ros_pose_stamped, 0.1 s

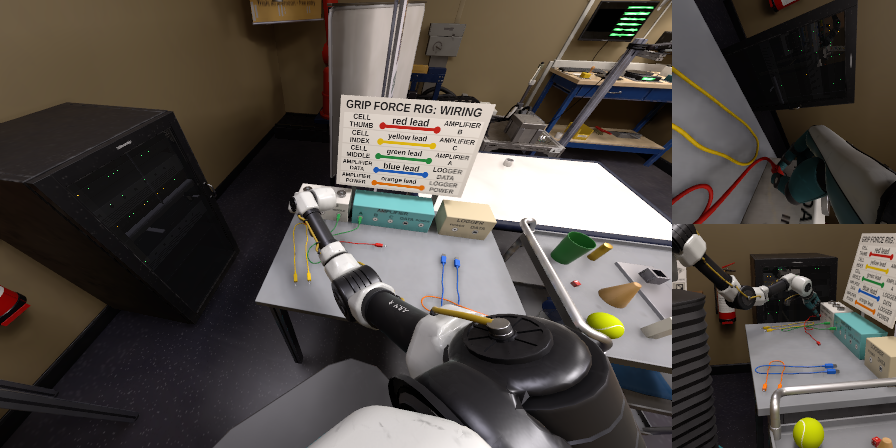R 696 -262 50, 46 -39 -80, 65 76 0, 0, tips 18 36 124, 16 56 126, 6 45 63, -11 43 56, -22 42 51. Base. Camera 67 -41 650, 61 -35 -71, -50 -87 1
pose: {position: {x: 0.6963, y: -0.2624, z: 0.0499}, orientation: {x: 0.328, y: 0.890, z: -0.108, w: 0.297}}
gripper: {position: 0.0000}
thumb: {thumb_x: 0.0179, thumb_y: 0.0355, thumb_z: 0.1237}
index: {index_x: 0.0163, index_y: 0.0557, index_z: 0.1256}
middle: {middle_x: 0.0063, middle_y: 0.0451, middle_z: 0.0628}
ring: {ring_x: -0.0105, ring_y: 0.0431, ring_z: 0.0560}
little: {little_x: -0.0221, little_y: 0.0418, little_z: 0.0511}
base: {forward: 0.0000, left: 0.0000, turn_left: 0.000}

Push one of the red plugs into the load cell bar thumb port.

pose: {position: {x: 0.7018, y: -0.2718, z: 0.0507}, orientation: {x: 0.326, y: 0.890, z: -0.111, w: 0.300}}
gripper: {position: 0.0003}
thumb: {thumb_x: 0.0201, thumb_y: 0.0679, thumb_z: 0.1078}
index: {index_x: 0.0230, index_y: 0.0227, index_z: 0.1075}
middle: {middle_x: 0.0062, middle_y: 0.0452, middle_z: 0.0632}
ring: {ring_x: -0.0099, ring_y: 0.0429, ring_z: 0.0559}
little: {little_x: -0.0216, little_y: 0.0415, little_z: 0.0515}
base: {forward: 0.0001, left: -0.0001, turn_left: -0.001}
